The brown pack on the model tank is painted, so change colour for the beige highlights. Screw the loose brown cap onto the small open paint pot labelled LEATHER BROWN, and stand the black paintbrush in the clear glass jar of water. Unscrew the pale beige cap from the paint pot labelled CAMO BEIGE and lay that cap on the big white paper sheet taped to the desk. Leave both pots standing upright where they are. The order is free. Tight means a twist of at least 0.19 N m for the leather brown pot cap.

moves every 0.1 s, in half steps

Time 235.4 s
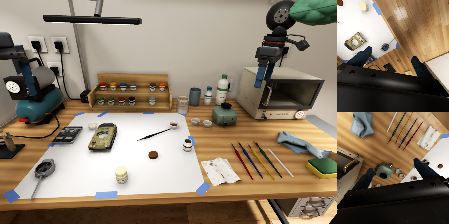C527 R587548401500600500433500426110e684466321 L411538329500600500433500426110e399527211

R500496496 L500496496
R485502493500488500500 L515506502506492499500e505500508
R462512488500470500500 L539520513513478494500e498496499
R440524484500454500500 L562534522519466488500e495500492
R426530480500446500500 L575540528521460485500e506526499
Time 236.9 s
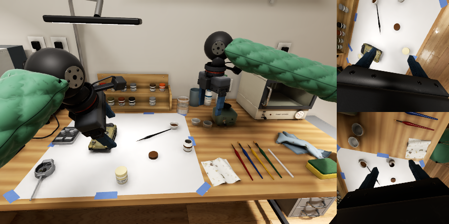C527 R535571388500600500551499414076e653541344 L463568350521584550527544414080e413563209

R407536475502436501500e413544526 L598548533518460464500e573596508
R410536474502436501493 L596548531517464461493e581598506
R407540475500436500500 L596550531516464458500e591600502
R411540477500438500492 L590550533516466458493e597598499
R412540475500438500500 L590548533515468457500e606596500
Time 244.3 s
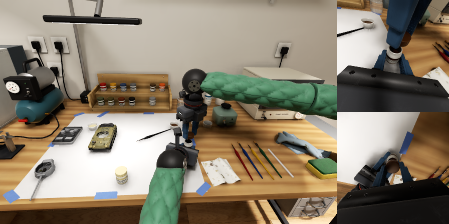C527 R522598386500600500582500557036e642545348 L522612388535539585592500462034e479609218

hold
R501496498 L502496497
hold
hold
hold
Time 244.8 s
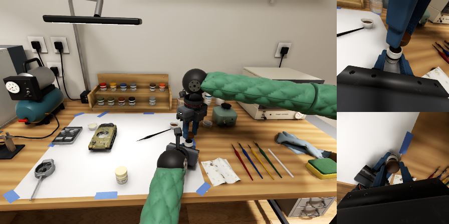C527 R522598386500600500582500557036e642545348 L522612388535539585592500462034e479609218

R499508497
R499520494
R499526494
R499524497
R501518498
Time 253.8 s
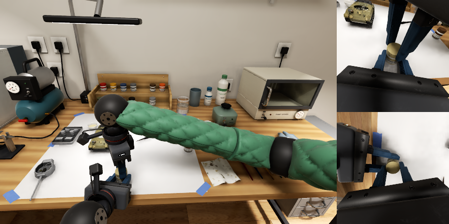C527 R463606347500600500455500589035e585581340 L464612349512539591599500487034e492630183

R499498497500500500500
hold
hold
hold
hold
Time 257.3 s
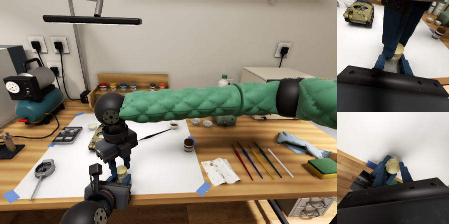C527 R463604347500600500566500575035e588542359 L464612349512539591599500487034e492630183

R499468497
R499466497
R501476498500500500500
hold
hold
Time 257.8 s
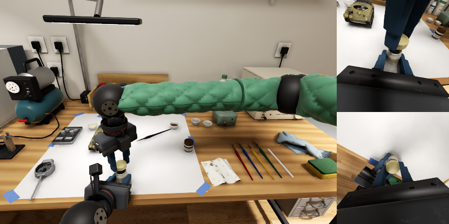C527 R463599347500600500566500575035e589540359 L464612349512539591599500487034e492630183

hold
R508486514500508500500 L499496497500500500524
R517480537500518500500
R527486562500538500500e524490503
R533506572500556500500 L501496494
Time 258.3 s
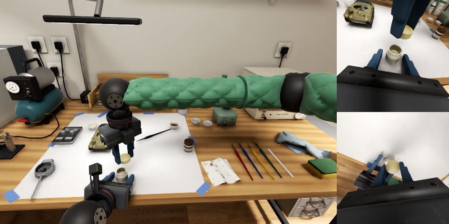C527 R466597354500600499576500565035e592538360 L464612349512539591599500487058e492630183

R532532570502564501500 L499486478
R524554553503566499500 L495474459
R514562530501566498500 L490462440
R505556510500562500500 L489456427e487510461
R502542501502542501500 L491454424e484510457
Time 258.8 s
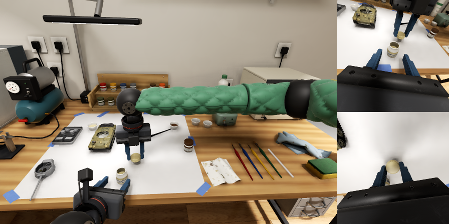C527 R472610366500600499599500512035e597544358 L462605337512539591599500487058e491632176

R501528498502522501515 L491452424e505510465
R499512497 L492456429e514508473
R501504498500502500500 L493462439
R501498498 L494470454
L495480466
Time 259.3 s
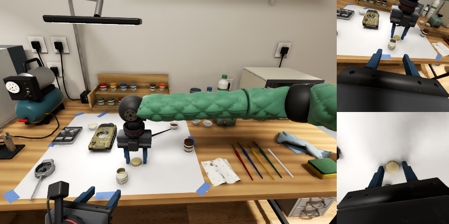C527 R472614366500600500600500502050e597546357 L460596321512539591599500487058e492635167

L499488483
hold
L501496498
hold
hold
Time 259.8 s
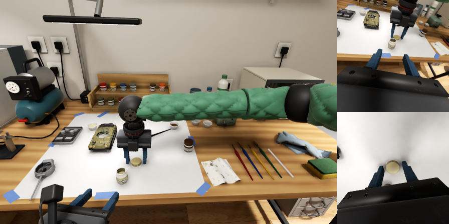C527 R472614366500600500600500502050e597546357 L460594319512539591599500487058e492635166

hold
R502468501
R506440509500502500500
R518432535498512503500
R534446563492526509500e535476505
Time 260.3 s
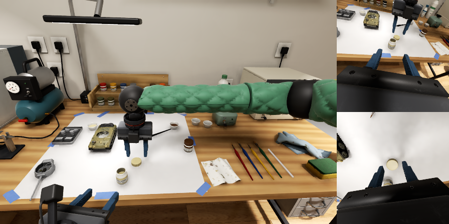C527 R473606369499600499600501499050e600543358 L460594319512539591599500487058e492635166

R545466587487542513500
R548484596483552515500
R548496596481554516500
R548494596479554515500
R549494595477554514500
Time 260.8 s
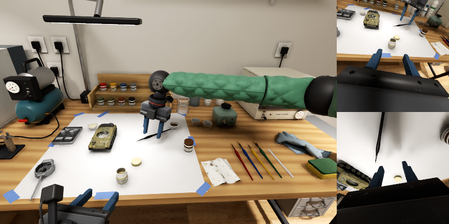C527 R486602394483598487589510455050e614540357 L460595319512539591599500487058e492635166

R547494591476554511500e517504496
R544496584473552509500e506504499
R538496575471550508500
R524504553480536506500
R511508531488520504500
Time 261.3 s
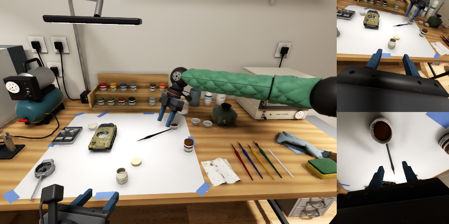C527 R496602415467591476560501420050e618541357 L460594319512539591599500487058e492635166

R503506511
R502500501500502500500
hold
hold
hold
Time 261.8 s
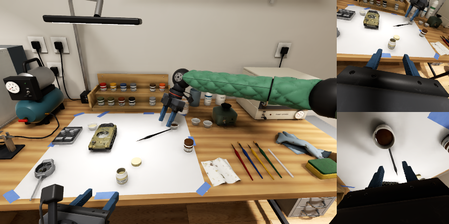C527 R496603417466591475558500418050e618542356 L460594319512539591599500487058e492635166

R499496497
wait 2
R499494497
hold
R499496497
hold
R499496497
R496502495
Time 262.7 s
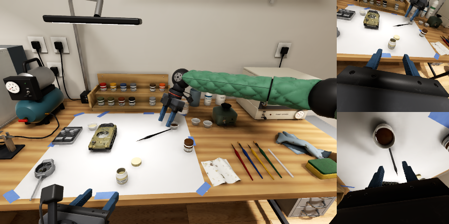C527 R496603417466591475558500418050e618542356 L460594319512539591599500487058e492635166

R492516490
R489532488500500500485
R485542486
R484540488
R487528490
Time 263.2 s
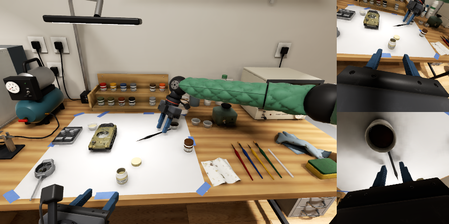C527 R493612415466591475558500418035e615546356 L460595319512539591599500487058e492635166

R494514491
R499504494
hold
hold
R500500496500500500465
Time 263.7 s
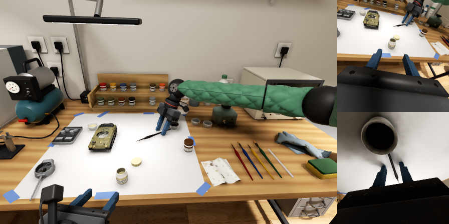C527 R492614414465591476558500418036e614547355 L460594319512539591599500487058e492635166

hold
hold
hold
hold
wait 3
R492478490
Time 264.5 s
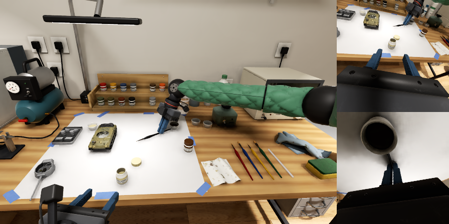C527 R492614414465591475558500418004e614547355 L460594319512539591599500487058e492635166

R483454485e484486507
R482430487
R487424490
R494450491
hold
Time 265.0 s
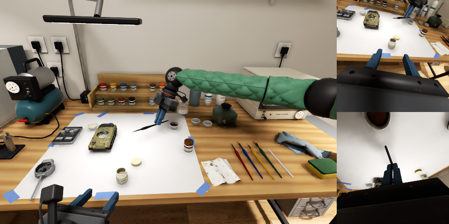C527 R489601412465591476558500418004e614542357 L460594319512539591599500487058e492635166

R499496497
hold
R503492499501500498500
R515472514505500492500
R528446531513500482500
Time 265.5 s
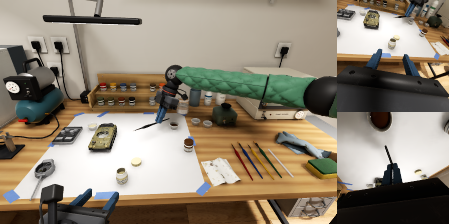C527 R490598414469592478558500418004e614541357 L460594319512539591599500487058e492635166

R540424549518500476500
R548414558520500472500
R552418561521500471500
R552424563521500471500e470454514
R551430565521500471500e469456511
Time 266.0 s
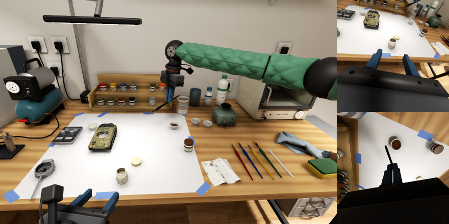C527 R503578430493600495558500418004e612529361 L460595319512539591599500487058e492635166

R552436568521500471500e466462509
R550448564521500471500
R550456564522500469500
R546462562524500470500
R545464564524500470500
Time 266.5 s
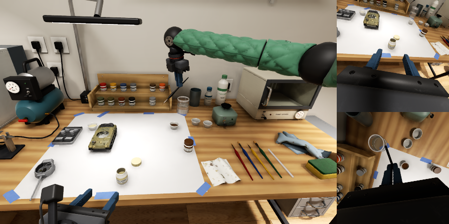C527 R516567448519597513558500418004e606520363 L460595319512539591599500487058e492635166

R545466561521500471500
R543466560521500471500
R539470558521500471500
R538470559524500470500e450482504
R538474557522500472500e450486504
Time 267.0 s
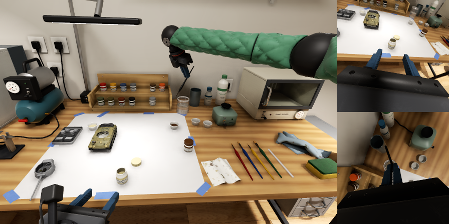C527 R526559464543585530557500418004e599514364 L460595319512539591599500487058e492635166

R539474558522500472500e448490503
R537482554520498472500e447498502
R535488550518498476500e447504502
R530500540512500484500e456506499
R522510525
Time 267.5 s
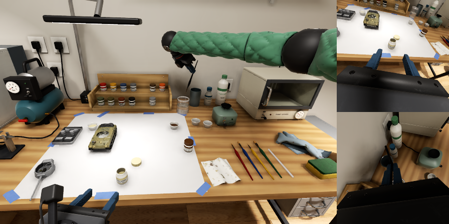C527 R535558477558571540557500418004e592512364 L460595319512539591599500487058e492635166

R511508512
hold
hold
hold
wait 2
R502496497
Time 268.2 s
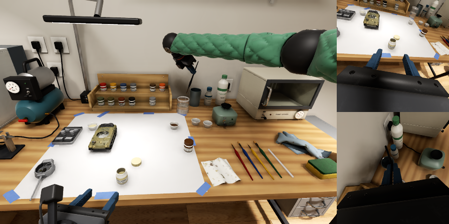C527 R536559479558570541557500418004e592512364 L460594319512539591599500487058e492635166

hold
hold
hold
R497510493
R492526490
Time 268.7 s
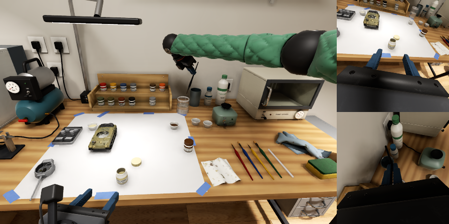C527 R536561478558570541557500418004e592513364 L460594319512539591599500487058e492635166

R485544486
R482554484
R483562482499500502500
R485564483497500505500
R488560485496498507500
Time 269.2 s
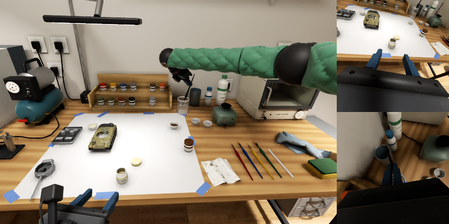C527 R531577475557572540557500418004e589520363 L460594319512539591599500487058e492635166

R492550490495498508500
R497536493495500508500
R498524496496500507526
R498510496
hold
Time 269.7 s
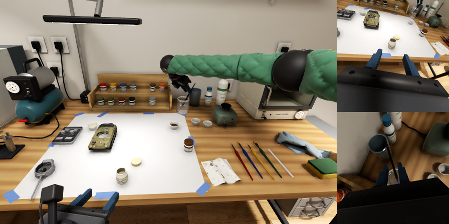C527 R530585474553576537558500418030e589524363 L460594319512539591599500487058e492635166

hold
hold
hold
hold
hold
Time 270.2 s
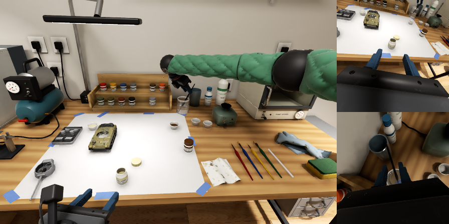C527 R530585474553576537558500418030e589524363 L460594319512539591599500487058e492635166

R483468482
R462440470500500500517e471482501
R447420460e466472502 L499496497
R450422459500502500528
R457434466
